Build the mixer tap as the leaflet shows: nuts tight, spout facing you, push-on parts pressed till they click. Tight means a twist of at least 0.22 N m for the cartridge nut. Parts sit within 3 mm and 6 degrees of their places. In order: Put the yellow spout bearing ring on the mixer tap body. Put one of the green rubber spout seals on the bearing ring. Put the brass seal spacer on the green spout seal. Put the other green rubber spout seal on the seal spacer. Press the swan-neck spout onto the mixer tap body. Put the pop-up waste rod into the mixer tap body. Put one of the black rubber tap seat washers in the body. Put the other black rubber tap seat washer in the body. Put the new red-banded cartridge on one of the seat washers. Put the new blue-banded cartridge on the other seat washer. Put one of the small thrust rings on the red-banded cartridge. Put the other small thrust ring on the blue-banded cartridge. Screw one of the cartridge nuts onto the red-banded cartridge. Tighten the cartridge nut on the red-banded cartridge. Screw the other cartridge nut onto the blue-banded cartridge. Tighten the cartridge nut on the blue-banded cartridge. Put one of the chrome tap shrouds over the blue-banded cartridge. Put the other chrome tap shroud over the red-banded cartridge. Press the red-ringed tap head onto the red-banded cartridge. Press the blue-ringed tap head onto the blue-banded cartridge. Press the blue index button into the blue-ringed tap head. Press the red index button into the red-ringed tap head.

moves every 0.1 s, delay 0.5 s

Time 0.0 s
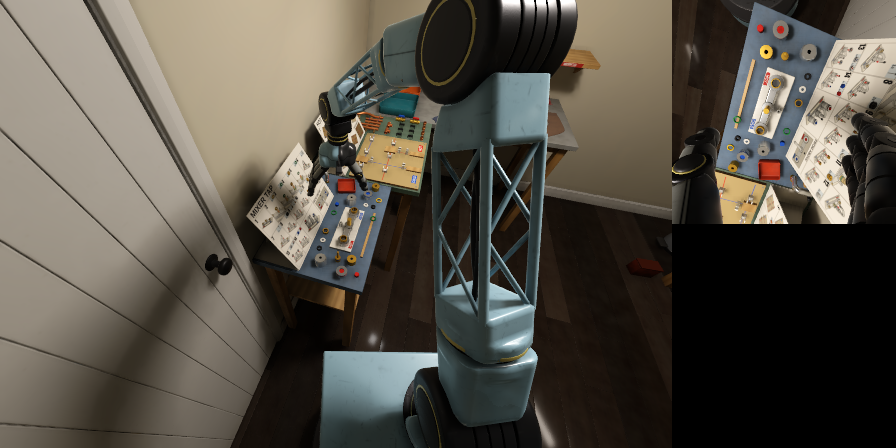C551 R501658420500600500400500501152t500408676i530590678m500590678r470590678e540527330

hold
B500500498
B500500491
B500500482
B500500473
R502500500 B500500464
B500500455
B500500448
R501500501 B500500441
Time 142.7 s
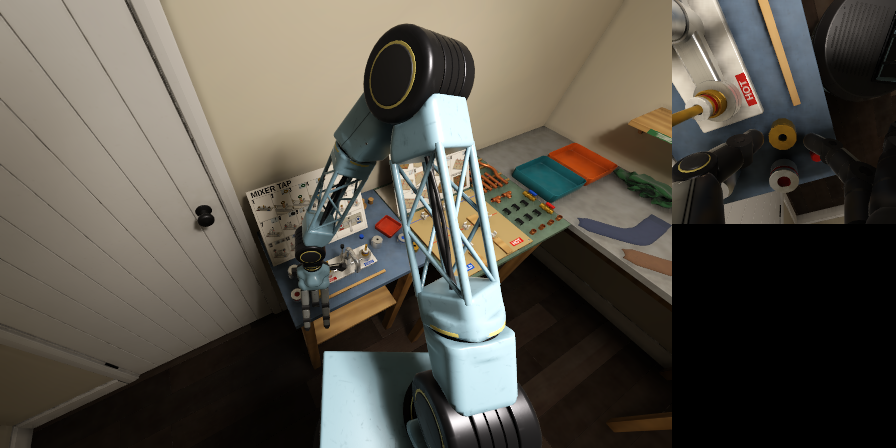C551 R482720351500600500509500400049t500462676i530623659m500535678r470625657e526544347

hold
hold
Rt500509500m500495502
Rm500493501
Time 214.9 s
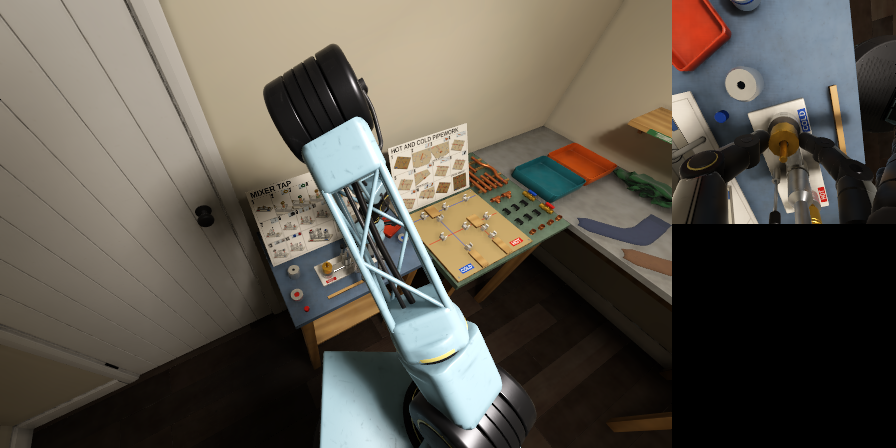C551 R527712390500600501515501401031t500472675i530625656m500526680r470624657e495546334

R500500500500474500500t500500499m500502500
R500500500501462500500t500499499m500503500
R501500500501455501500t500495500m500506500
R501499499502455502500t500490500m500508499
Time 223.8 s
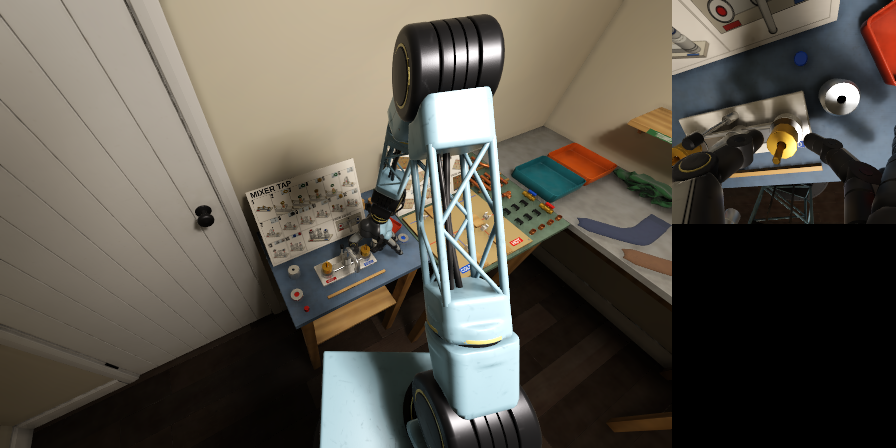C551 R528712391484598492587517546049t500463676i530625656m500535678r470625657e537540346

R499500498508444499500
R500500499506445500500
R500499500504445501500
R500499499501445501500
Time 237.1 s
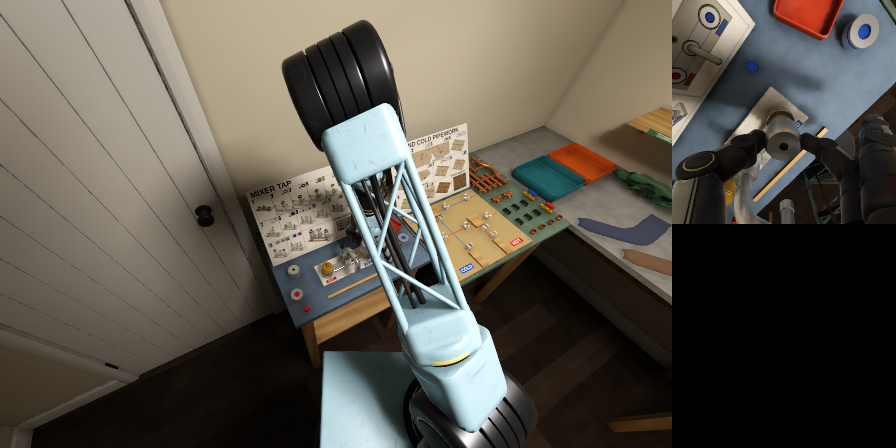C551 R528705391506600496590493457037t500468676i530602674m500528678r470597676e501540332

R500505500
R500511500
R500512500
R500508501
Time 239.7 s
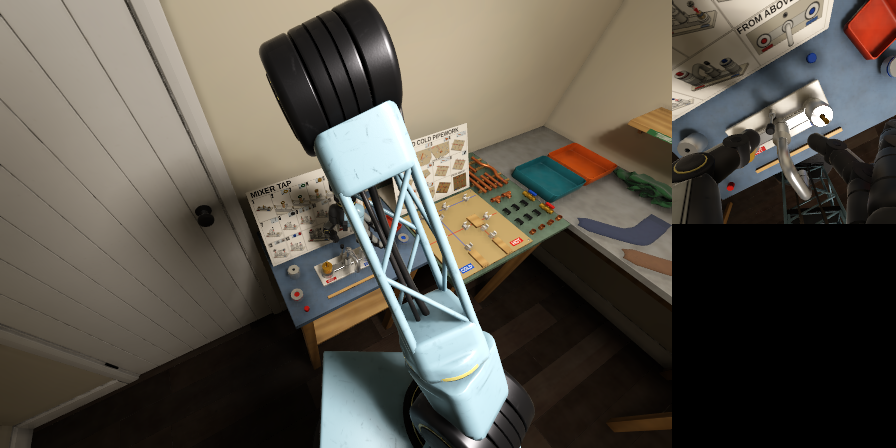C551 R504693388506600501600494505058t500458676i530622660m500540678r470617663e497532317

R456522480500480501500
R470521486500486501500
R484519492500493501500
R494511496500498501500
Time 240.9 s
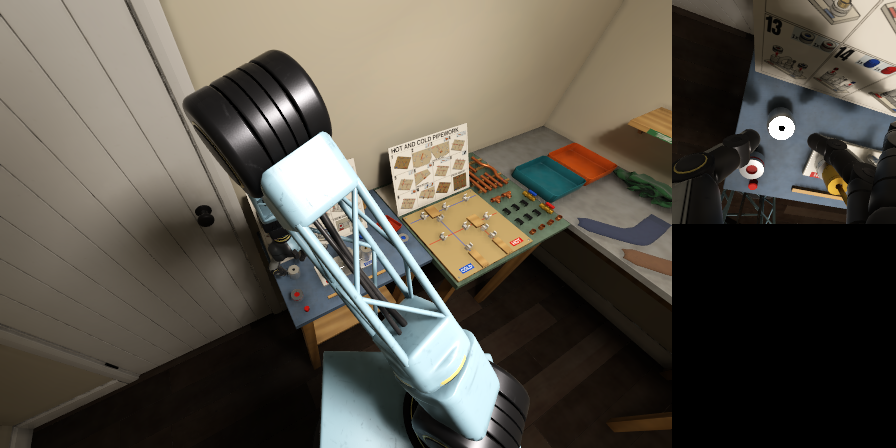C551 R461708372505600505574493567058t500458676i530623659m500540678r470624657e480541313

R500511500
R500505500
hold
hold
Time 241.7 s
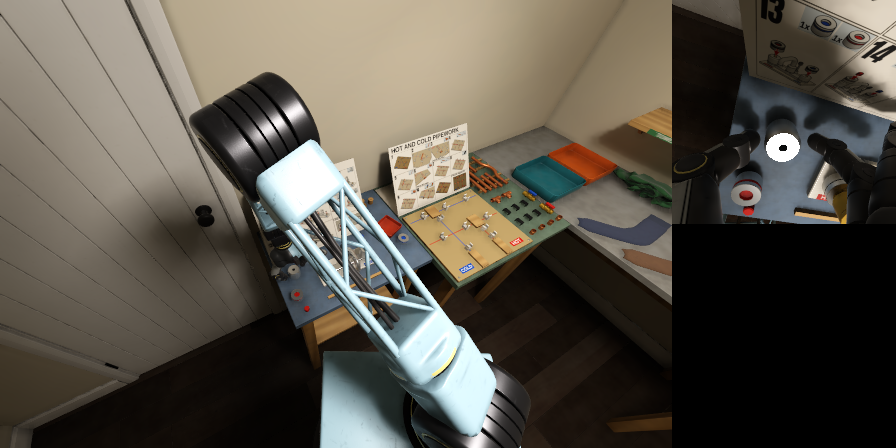C551 R461719373505600505574493567058t500458676i530623659m500540678r470624657e477548319

Rt500505500m500494500
Rt500505500m500494500
Rt500505500m500495500
Rt500501500m500494500
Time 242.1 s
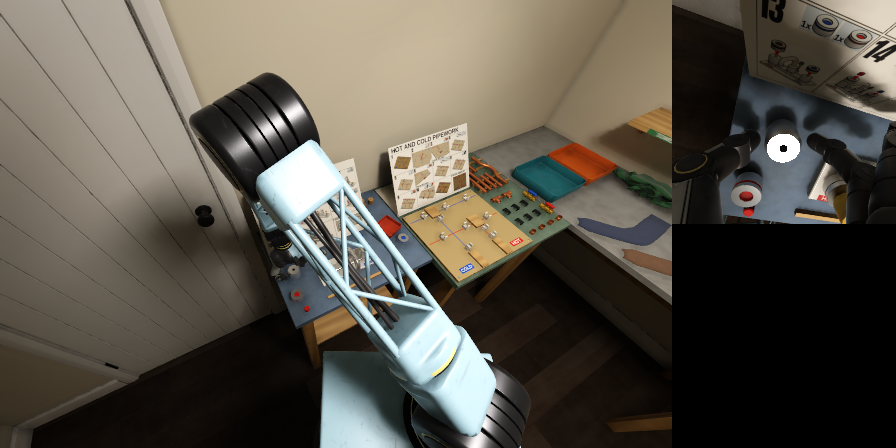C551 R461719373505600505574493567053t500460676i530622660m500537678r470624657e477548319

Rt500504499m500493498r500499501
Rt500511497i500499501m500482494r500494505
Rt500518494i500495504m500473489r500493506
R501498500500499500500t500520494i500492506m500472489r500492506
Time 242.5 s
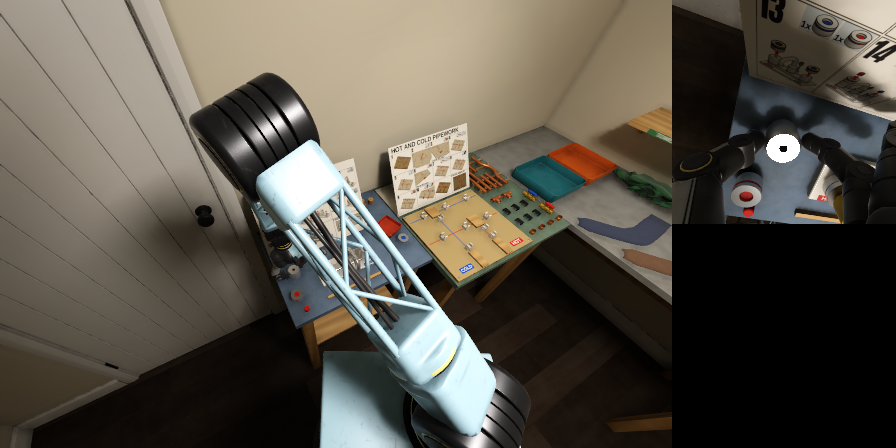C551 R461719373505600505574493567042t500465676i530622660m500531678r470624657e476548319

R507486500500495500500t500520494i500492506m500472490r500492506
R514473499500489500500i500492506r500492506
R527461499500477500500i500492505r500492505
R539458498500466500500i500493504r500492505
R545462498500462500500i500495503r500492505
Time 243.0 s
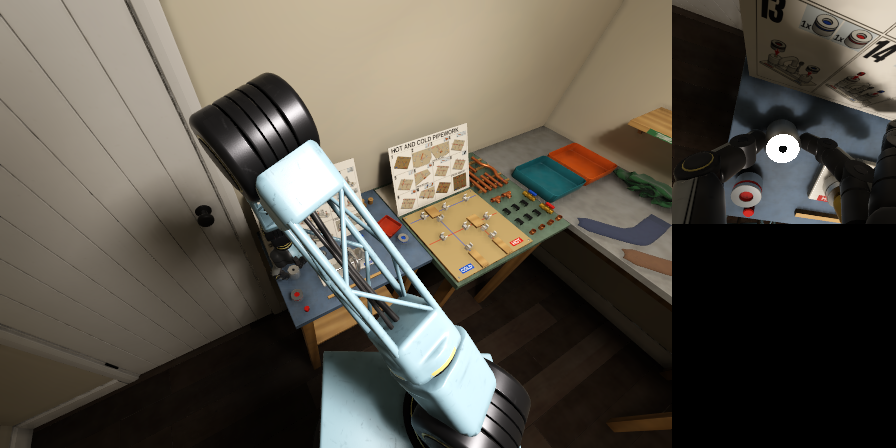C551 R461719373505600505574493567038t500467675i530618663m500528677r470619662e477548319

R546469497499463500500i500494503r500492505
R540480498499467499500i500494503r500492504
R533491500499472499500
R523501501499480500500i500495502r500495502
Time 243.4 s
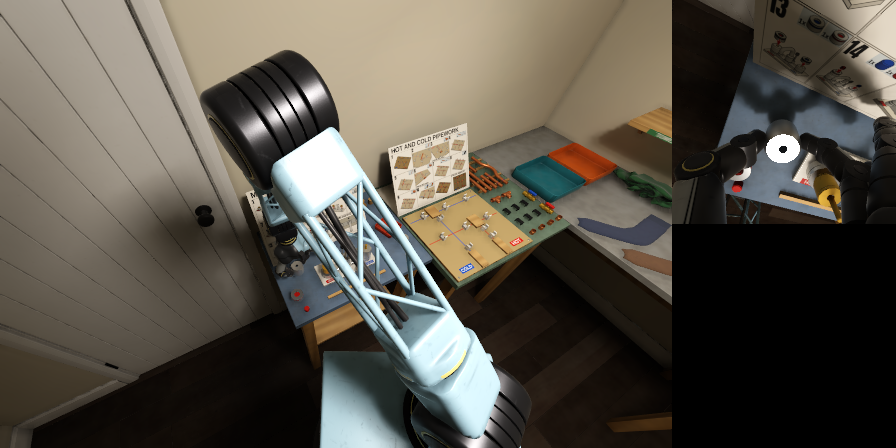C551 R471706373503600507550493586037t500467675i530606671m500528678r470608669e491535317

R515507501499488500500
R508511501500495500500i500495502r500497501
R503513500
R501510499500500499500
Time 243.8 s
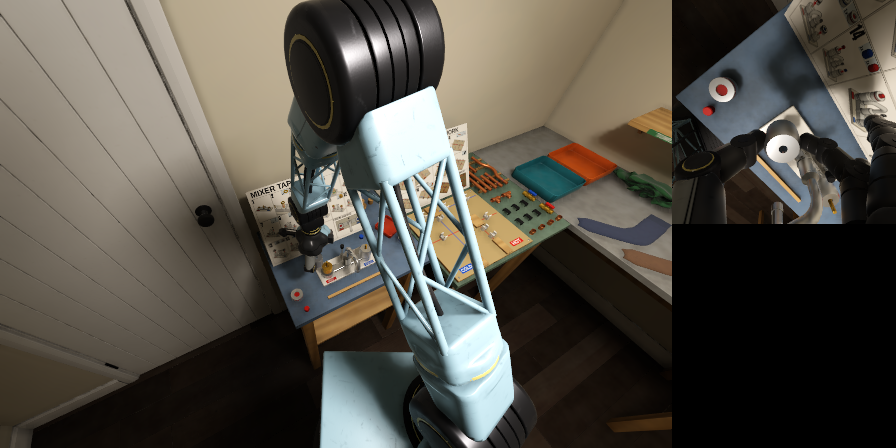C551 R487697372500600507503493600037t500467675i530600674m500528678r470598675e511526318

R500505500
R499500500500500500500
R500499500
hold
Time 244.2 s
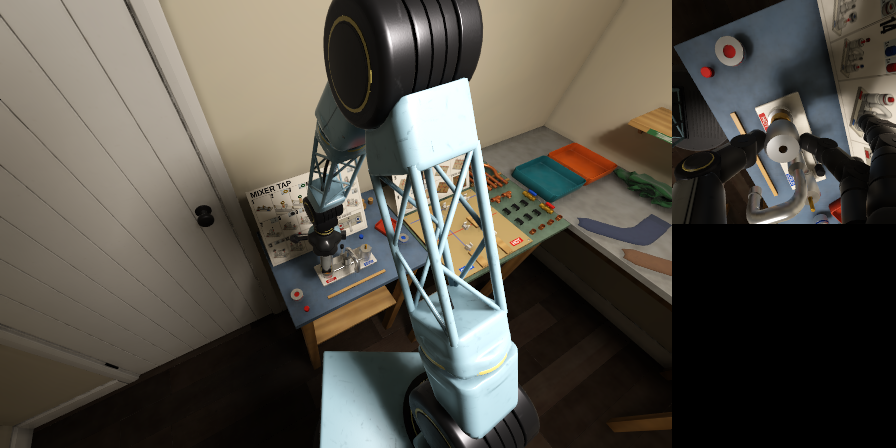C551 R491700372499600507492493599037t500467675i530596676m500528678r470595676e514527322

R500501500
R500503501499500500500
R500505501
R501506501
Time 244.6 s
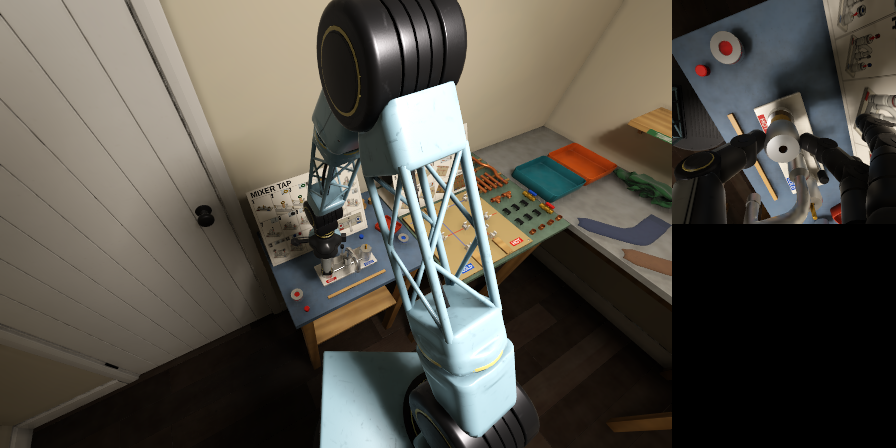C551 R491702372500600507492493599037t500467675i530594676m500528678r470594676e513528323

R500508500
R500510500
R500509501
hold
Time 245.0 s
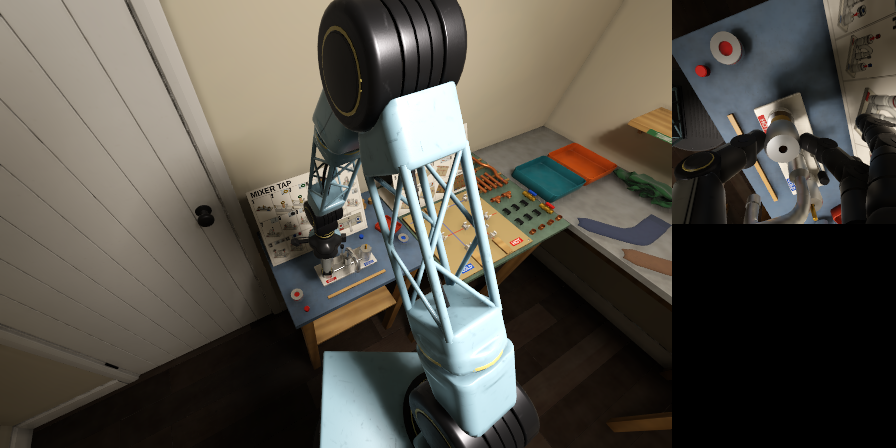C551 R491703373500600506492494599037t500467675i530594676m500528678r470594676e513529325

hold
R500501500
R500506500
R500510500
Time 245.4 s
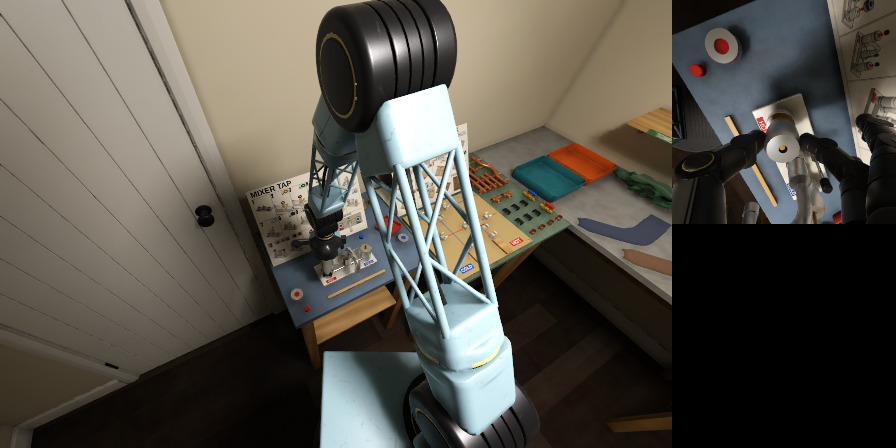C551 R491707373500600506492494599037t500467675i530594676m500528678r470594676e511532327

R500510500
R500508499
hold
hold
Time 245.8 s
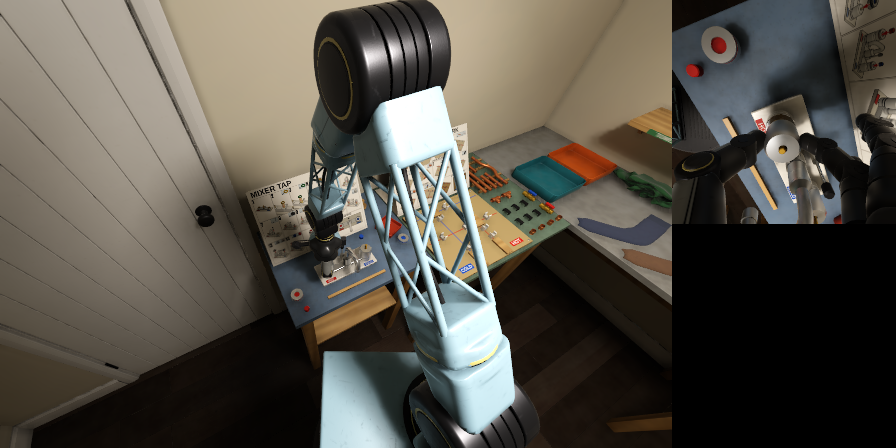C551 R491708373500600506492494599037t500467675i530594676m500528678r470594676e511532328

R500500500
hold
Rt500515496m500478493
Rt500505499m500492498
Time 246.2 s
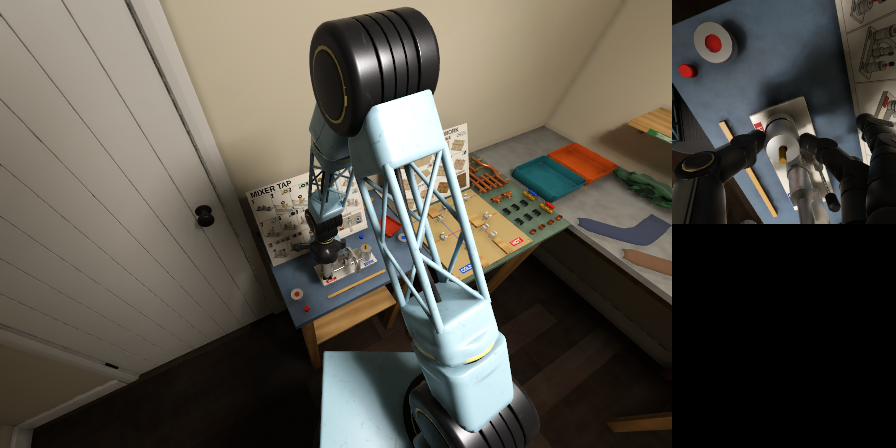C551 R491712373500600506492494599037t500467675i530594676m500528678r470594676e509535330

R500499500t500499500m500500501
Rm500501500
R500499500t500499500
Rm500500499
R500496501t500497500i500502499m500503500r500502499
R500484500t500493500i500511494m500508500r500511494
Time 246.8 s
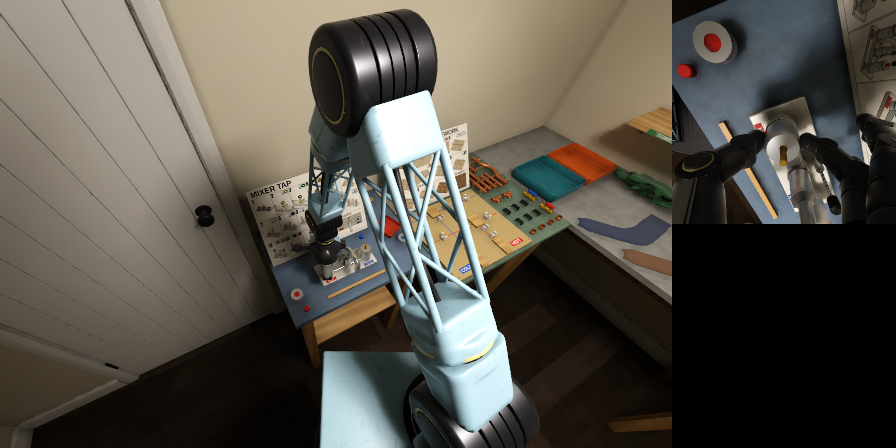C551 R491711373500600506492494599041t500466676i530594676m500530679r470594676e509535330

R499472499t500491500i500520489m500509500r500517491
R493469493t500494500i500520488r500521487
R484476485t500498500i500517488m500503500
R470488473i500511492r500510493
R459499462500500500500t500501500i500507494r500506495
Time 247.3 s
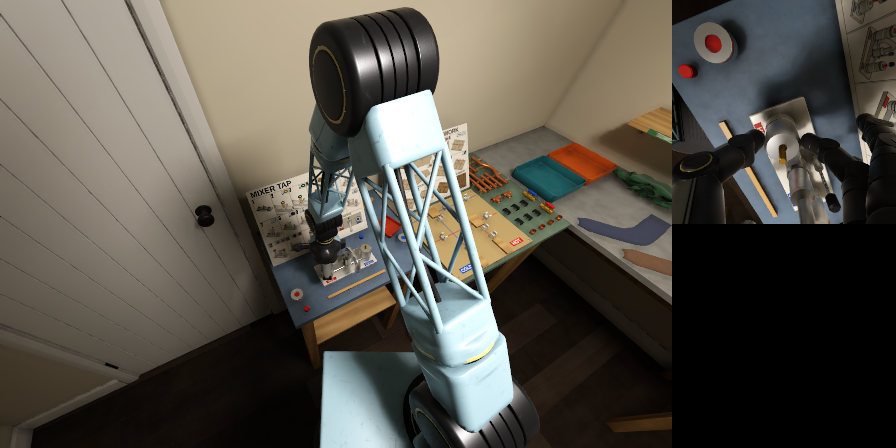C551 R491709373500600506492494599047t500463676i530598675m500533678r470597675e511533328

R455512457501500500500i500503497r500505496
R458521459i500501499r500505497
R471525470i500505496r500503498
R483523483i500505496r500502499
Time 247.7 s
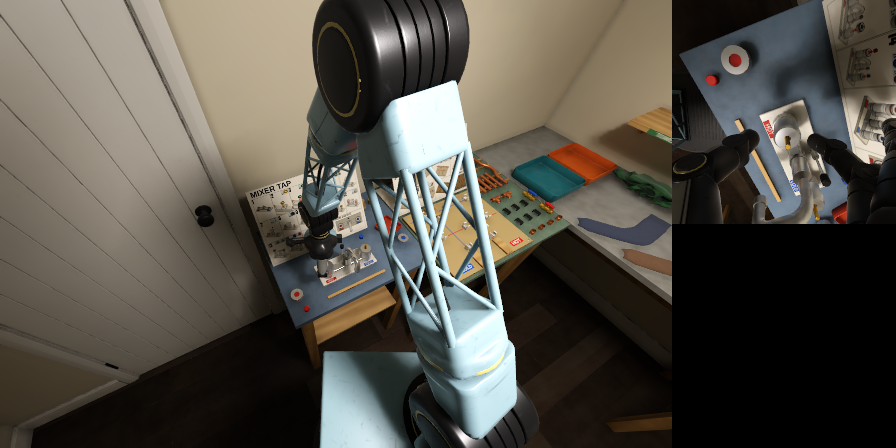C551 R484699367499600506492494599059t500457676i530621660m500540678r470618662e510526318

R494515493
hold
hold
hold
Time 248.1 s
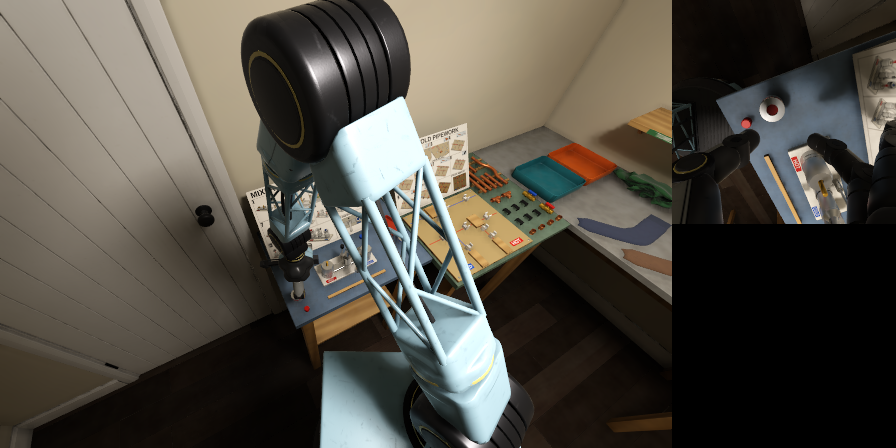C551 R468706351500600507492493599058t500458676i530622659m500540678r470624657e494530311

R499507501t500502500m500498500
R498515502i500501499m500497500
R497519503t500505499i500499501m500491498r500498502
R498518502t500501500i500502498m500499500r500499500
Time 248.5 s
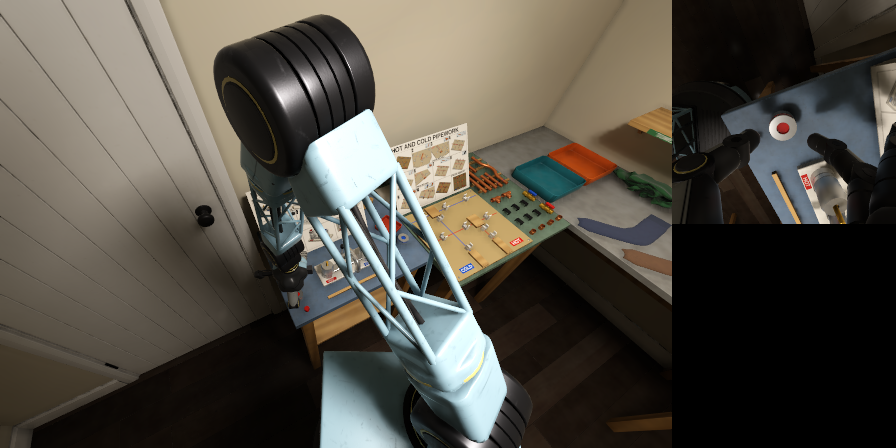C551 R466710349500600507492493599058t500458676i530623658m500540678r470625657e491532312

R499514501t500501500
R499511500r500502498
hold
Ri500503497
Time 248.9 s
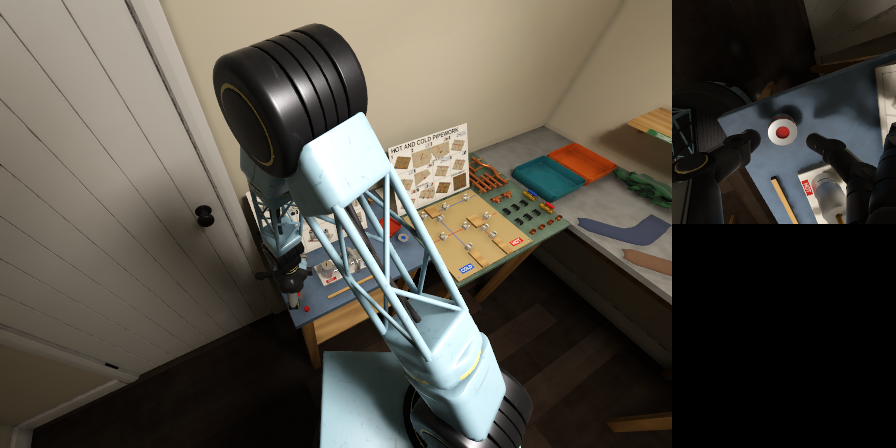C551 R466715350500600507492493599052t500460676i530623659m500536678r470625657e488536315

R501500500
hold
hold
hold
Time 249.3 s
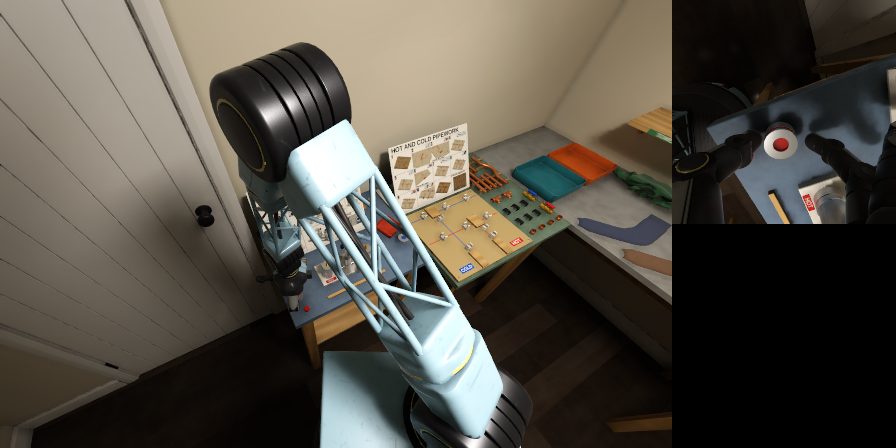C551 R465720350500600507492493599052t500461675i530623659m500537678r470622660e485540317

R501500500t500503500i500502498m500496500r500502498
R501501500t500504500m500495500
Rt500504500m500495500
Rt500504500m500495500
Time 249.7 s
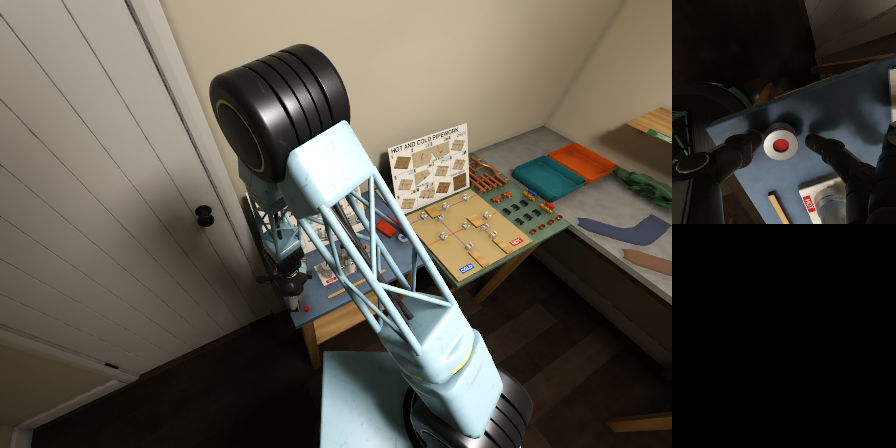C551 R465720350499600507492493599052t500461675i530622659m500537678r470622659e485540318

R500500500t500504500m500495500
Rt500504500m500495500
Rt500504500m500495500
Rm500494498
Rt500511497i500499500m500482494r500499500
Rt500518494i500496503m500472489r500496503
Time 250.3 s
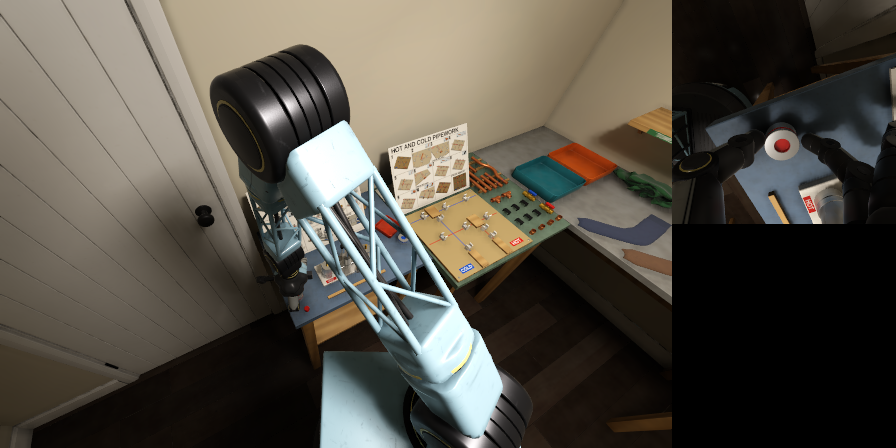C551 R465720350499600507492493599040t500466675i530621660m500530678r470621660e485540318

Rt500521493i500494505m500470488r500493505
R501497500t500522493i500495504m500469488r500495504
R503486502t500521493i500496503r500497502
R506473506i500496503r500499501
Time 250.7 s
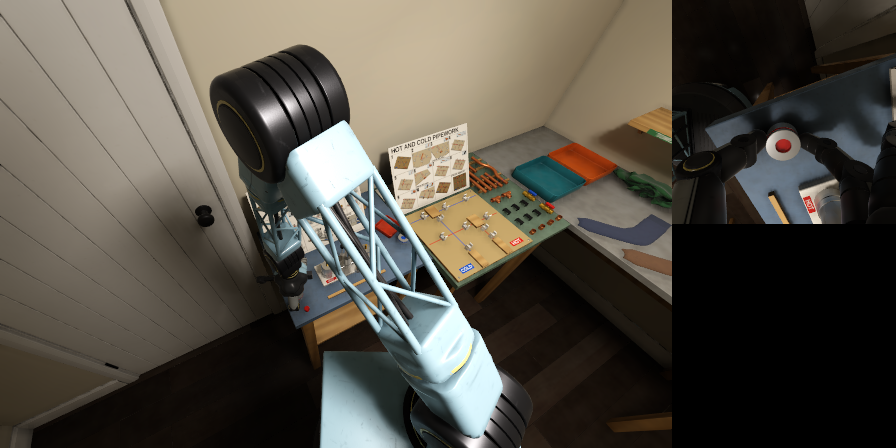C551 R465720350499600507492493599036t500467676i530620661m500527678r470620661e485540318

R515462514500502500500
R525457522500504500500i500498501r500497502
R531456527500505500500i500498501r500498501
R533458527500505500500
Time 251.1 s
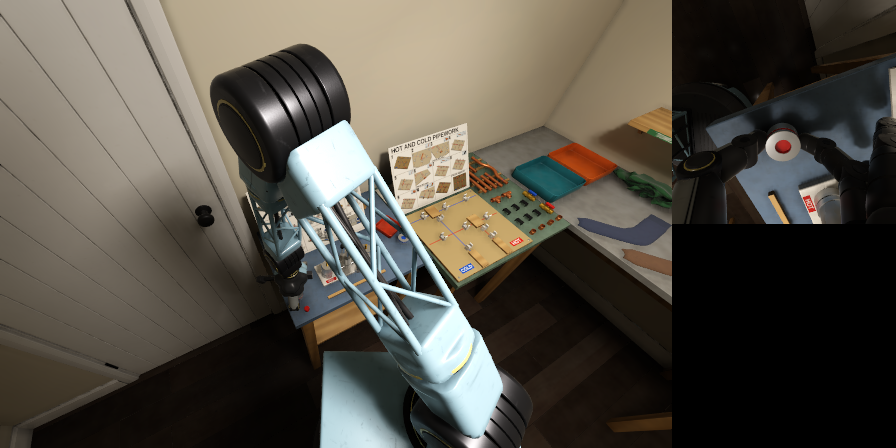C551 R466717351500600507492493599034t500469675i530611668m500526677r470610669e487539317

R534465529500505500500i500496502r500499501
R535474531500505500500i500496503r500496502
R529490527499504499500i500495503r500497502
R520505519499503499500i500497501
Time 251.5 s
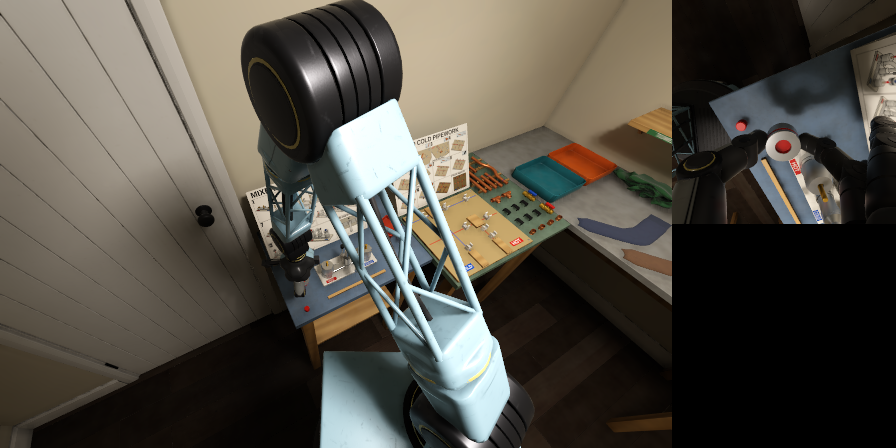C551 R474701358499600507497492600034t500469675i530608670m500526677r470607671e501527312

R510514510i500501499r500498501
R505514504i500499500r500499500
R501508501501500500500i500496502
Ri500496502r500498501
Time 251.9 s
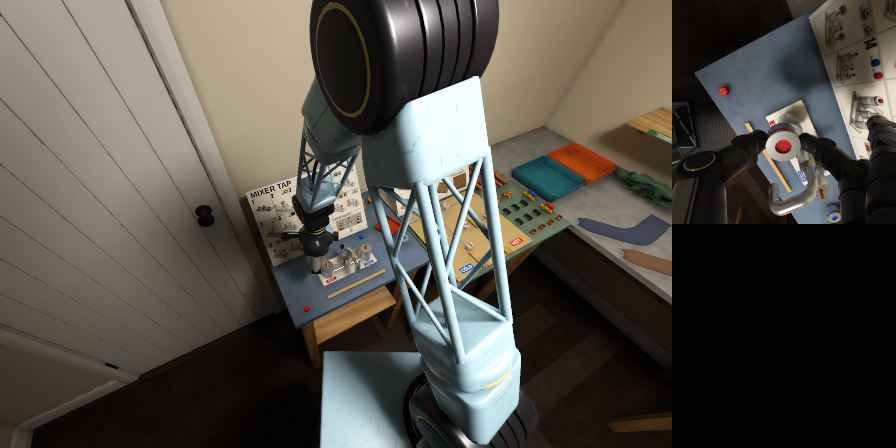C551 R488690370500600507503493600034t500469675i530604673m500526677r470604672e514522313

Ri500496502r500496502
hold
R501500499
R501502499499500499500i500498501r500498501
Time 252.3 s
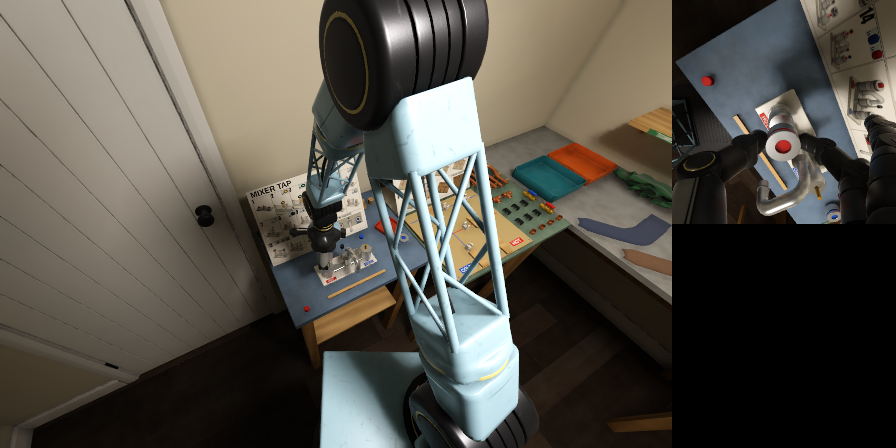C551 R491695373500600507505493600034t500469675i530601674m500526677r470603673e513525318

R501505499498500499500
R500507499
R500507500
R500506500
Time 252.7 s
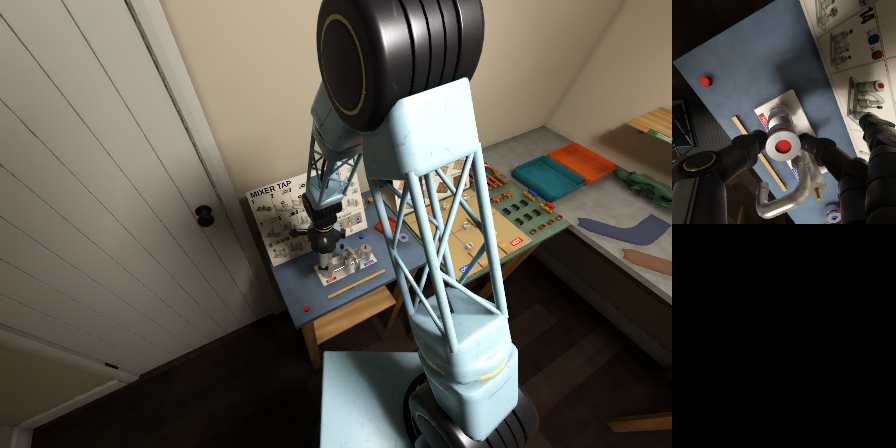C551 R491695373500600507505493600034t500469675i530598675m500526677r470599675e513525317

R501506500
R501504499
hold
hold
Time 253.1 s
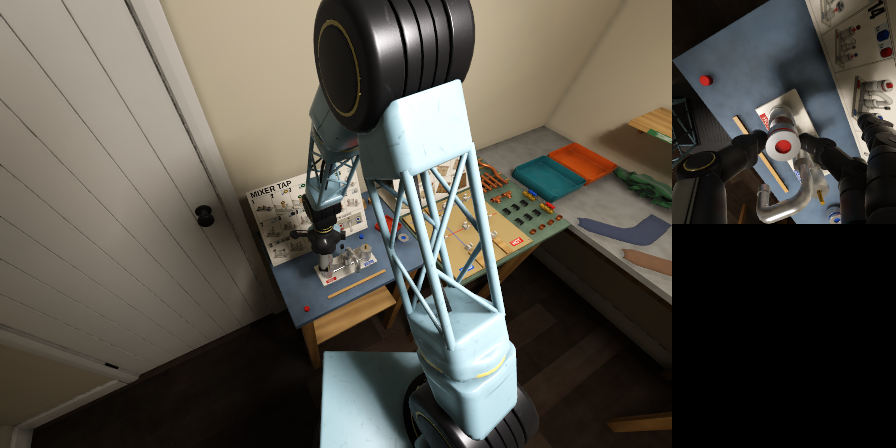C551 R491698373501600505504494600034t500469675i530596676m500526677r470598675e512526320

R500500500
R500501500
R500505500
R500509500
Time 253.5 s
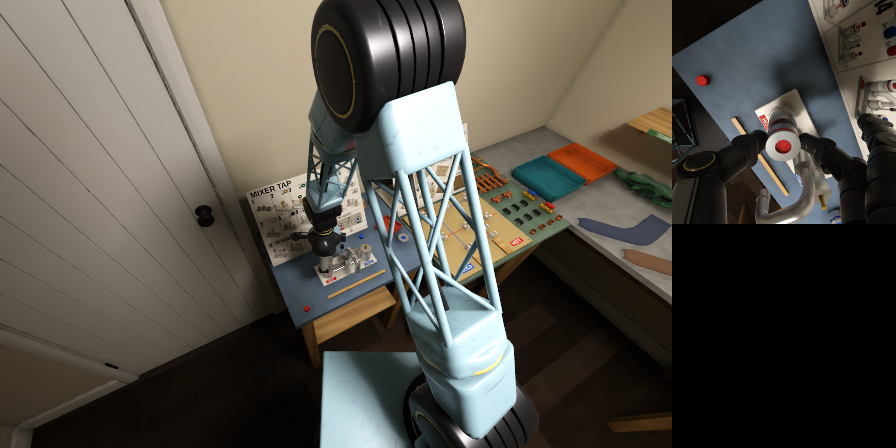C551 R491700372501600506504494600034t500469675i530596676m500526677r470598675e511527321

R500510500
R500508499
hold
hold
hold
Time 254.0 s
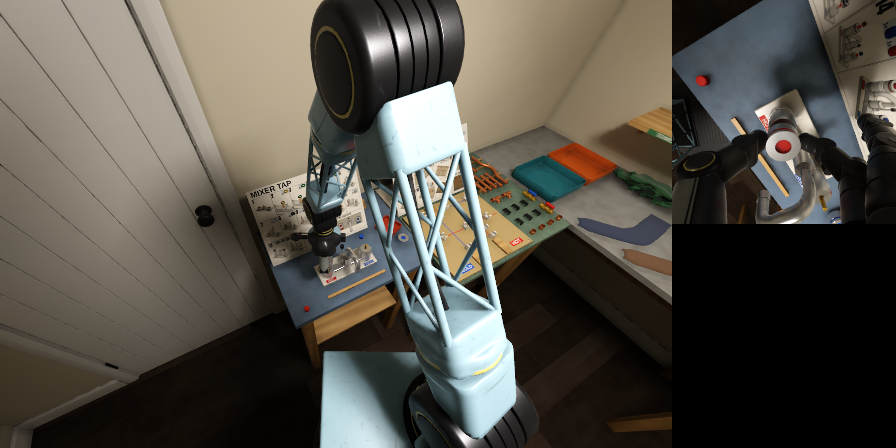C551 R491701372501600505504494600034t500469675i530596676m500526677r470598675e510529322

R500501499t500515496i500499500m500476492r500498500
R500500499t500511497m500482494
R501499500t500508498i500499500m500485496r500498501
R501498500t500507499i500499500m500488497r500498501
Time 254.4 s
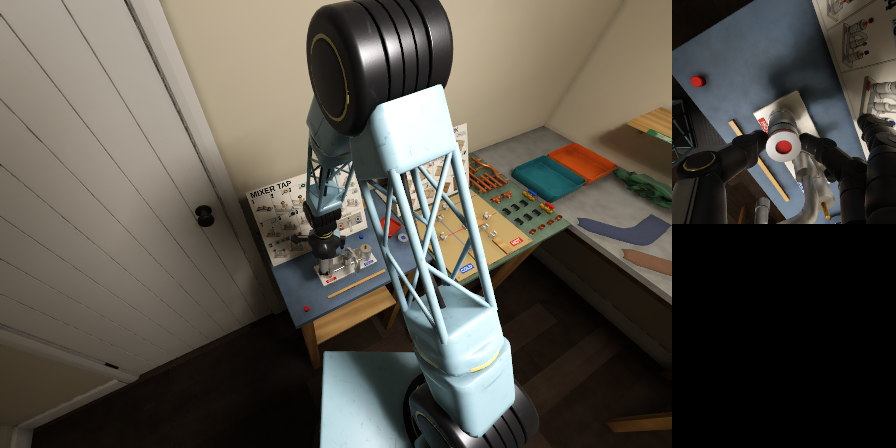C551 R491703372501600506504494600034t500469675i530596676m500527677r470598675e510529323

R500496500t500506499m500490498
R500495499t500505499m500492498r500499500
R500494499t500505499i500502499m500492498r500502499
R500494499t500504499i500505498m500493498r500505498
Ri500507497m500493498r500506497
Rt500503499i500507497r500507497
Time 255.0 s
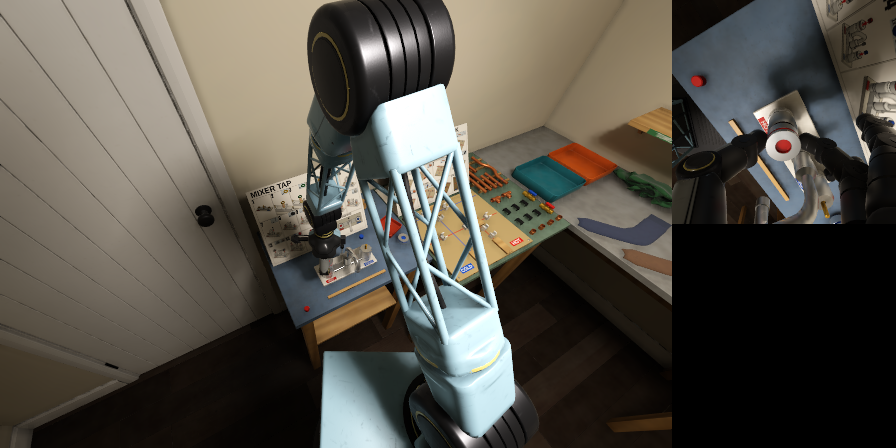C551 R491703372501600506504494600036t500468676i530594676m500527678r470595676e510529323

Ri500506497m500493498r500506496
Ri500505497m500494498r500506497
Rt500502500i500503498m500495499r500503498
R500498500t500501500i500499500m500498500r500499501
